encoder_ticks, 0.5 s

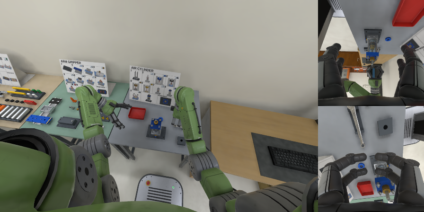R joints -20 -2 45 73 113 156 -37, 485 -53 173, 0 0 -100, -98 19 0, 15, tips 18 -15 130, 18 15 130, -18 16 131, -18 -16 131. L joints 34 -11 75 35 142 165 -97, 449 281 201, 0 -64 -76, 100 0 0, 126, tips 18 74 147, 18 -74 147, -18 -74 147, -18 74 147. Torso joints 823. Base. Camera 106 12 840, 58 8 -81, 14 -99 0
1825,2027,2560,2879,3333,3824,1633,15,18,-15,130,18,15,130,-18,16,131,-18,-16,131,2430,1922,2900,2450,3665,3926,950,126,18,74,147,18,-74,147,-18,-74,147,-18,74,147,823,0,0,2048

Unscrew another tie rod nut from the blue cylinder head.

1752,2089,2543,2812,3385,3768,1507,15,18,-16,130,18,16,130,-18,16,131,-18,-16,131,2430,1922,2900,2450,3665,3927,950,126,18,74,147,18,-74,147,-18,-74,147,-18,74,147,823,0,0,2048
